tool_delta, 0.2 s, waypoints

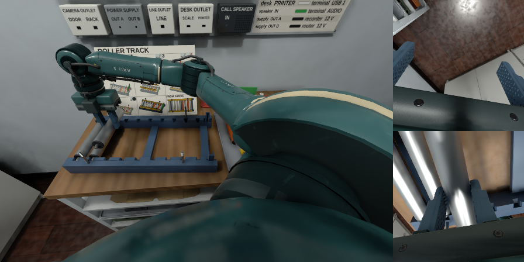R -294 341 367, 0 100 -6, 100 0 0, 31. L -528 197 -78, 0 100 0, -65 0 -76, 110. Base. Head -50 45. Camera 454, 0 71 70, 100 0 0

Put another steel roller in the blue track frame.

R502499514501495500488 L500500500 B500500500 E500500
